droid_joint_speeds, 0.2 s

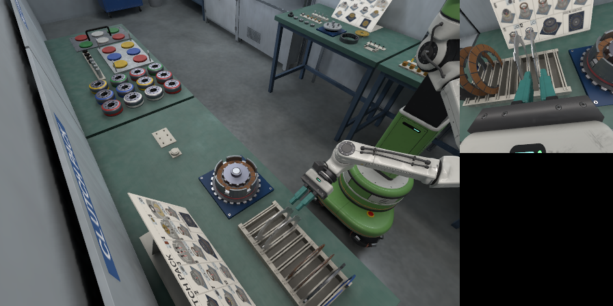R joints -61 70 113 118 0 -63 95, 858 6 996, 86 0 -50, 0 -100 -1, 18. Torso joints 577. Base. Camera 1280 207 1721, -38 -54 -75, -82 58 1

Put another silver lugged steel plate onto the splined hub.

[0.03, -0.02, -0.01, -0.07, 0.02, 0.05, -0.02, 0.80, 0.000, 0.000, 0.000, 0.00]
